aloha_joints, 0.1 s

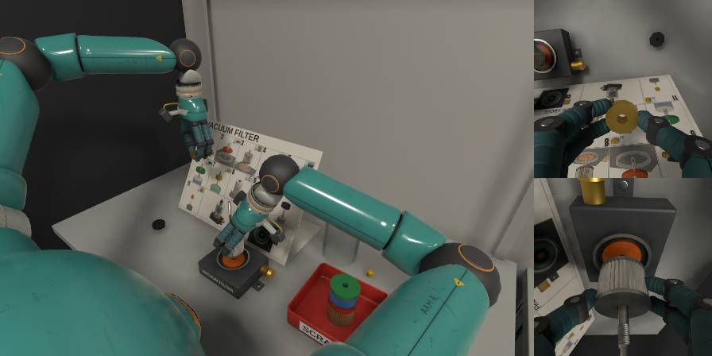R joints 94 45 -57 116 87 -72 -88, 412 60 109, 3 50 -86, -100 5 -1, 47, tips 0 -34 145, 12 30 146, -12 31 146. L joints 146 69 -114 87 -56 87 111, 521 245 239, -1 0 -100, 29 96 0, 23, tips 0 21 145, 12 -20 146, -12 -19 146. Torso joints 428. Base. Camera 0 -261 563, 76 43 -50, 49 -87 0
[2.549, 1.213, -1.995, 1.525, -0.973, 1.519, 1.933, 0.18, 0.000, 0.021, 0.145, 0.012, -0.020, 0.146, -0.012, -0.019, 0.146, 1.643, 0.787, -0.995, 2.020, 1.513, -1.263, -1.532, 0.37, 0.000, -0.034, 0.145, 0.012, 0.030, 0.146, -0.012, 0.031, 0.146, 0.428, 0.000, 0.000, 0.000]

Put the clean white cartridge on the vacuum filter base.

[2.549, 1.213, -1.995, 1.525, -0.973, 1.520, 1.933, 0.07, 0.000, 0.006, 0.139, 0.012, -0.006, 0.141, -0.012, -0.008, 0.142, 1.605, 0.780, -1.019, 2.024, 1.467, -1.237, -1.540, 0.26, 0.000, -0.020, 0.142, 0.012, 0.020, 0.144, -0.012, 0.020, 0.144, 0.428, 0.000, 0.000, 0.000]
